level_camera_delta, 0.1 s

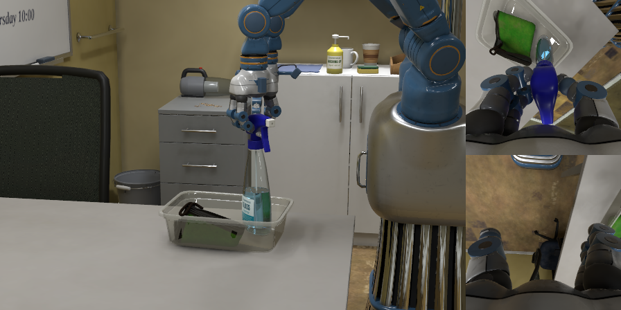R 85 365 1998, 0 100 0, -18 0 -98, 115, tips 0 -72 116, 15 70 117, -15 70 117. L 45 337 1673, 0 100 0, 91 0 42, 23, tips 0 25 115, 15 -22 117, -15 -18 117. Camera 608, 0 24 97, 100 1 0

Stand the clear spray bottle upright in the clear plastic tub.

R500500500 L500509500500500500485t500481490i499518490m503517489
